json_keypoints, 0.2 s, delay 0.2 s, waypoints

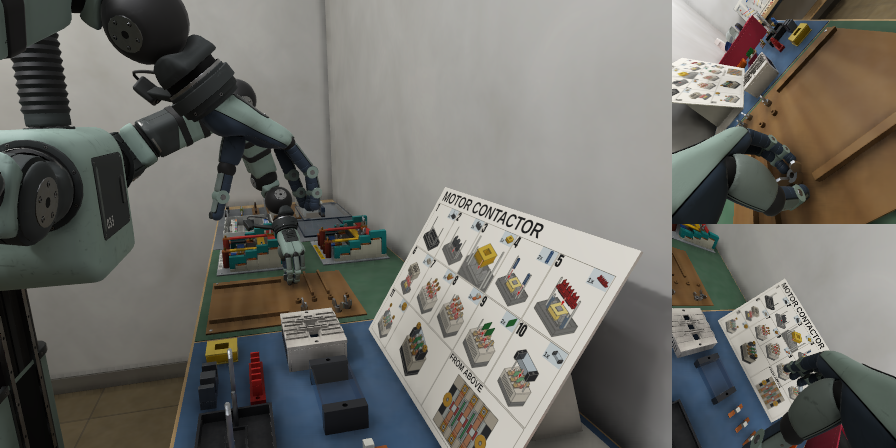R 368 -295 304, -1 0 -100, 95 30 0, 81, tips 13 -10 103, 18 89 104, 3 90 105, -11 90 102. L 421 275 13, 1 0 -100, -24 97 0, 24, tips 13 -21 105, 20 -58 105, 5 -57 105, -8 -34 56. Base. Camera 367 -780 394, 16 96 -23, 98 -17 -4
{"right": {"points": [369.0, -295.2, 423.9, 320.4, -310.0, 304.1, 416.3, -279.8, 303.7], "thumb": [12.5, -10.4, 103.3], "index": [17.8, 89.0, 104.3], "middle": [3.3, 89.6, 105.3], "ring": [-10.6, 89.9, 102.2]}, "left": {"points": [420.3, 274.6, 133.3, 415.8, 296.0, 13.3, 426.2, 253.7, 13.3], "thumb": [13.0, -21.1, 104.8], "index": [20.1, -57.5, 105.3], "middle": [5.2, -56.9, 104.7], "ring": [-8.3, -33.6, 55.6]}, "base": [0.0, 0.0, 0.000]}

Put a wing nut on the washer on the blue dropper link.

{"right": {"points": [369.0, -294.5, 423.9, 320.4, -309.2, 304.1, 416.6, -279.7, 303.7]}, "left": {"points": [421.2, 275.1, 133.9, 417.4, 290.3, 13.9, 425.2, 258.6, 14.0], "thumb": [13.0, -27.2, 104.8], "index": [20.1, -52.5, 105.3], "middle": [5.3, -52.2, 105.5], "ring": [-8.3, -33.4, 54.7]}, "base": [-0.3, 0.1, 0.000]}
